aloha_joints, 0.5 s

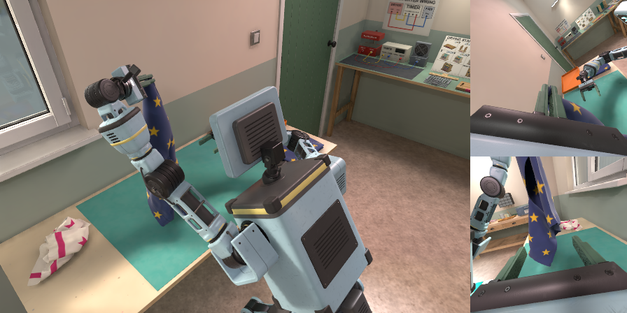R joints 112 46 -65 94 -31 48 -61, 567 -75 258, 3 100 -9, 100 -3 -1, 90. L joints 161 13 -4 29 81 -101 97, 531 188 677, 29 -94 -17, -56 -2 -83, 5. Torso joints 293. Base. Camera -377 746 1091, 56 -59 -58, -74 -68 -2
[2.816, 0.235, -0.078, 0.503, 1.408, -1.767, 1.690, 0.05, 1.961, 0.797, -1.129, 1.640, -0.544, 0.832, -1.060, 0.82, 0.293, 0.000, 0.000, 0.000]

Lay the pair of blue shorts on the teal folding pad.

[2.818, 0.235, -0.078, 0.501, 1.409, -1.767, 1.690, 0.00, 1.912, 0.489, -1.089, 1.352, -0.522, 0.935, -1.211, 0.73, 0.293, 0.000, 0.000, 0.000]
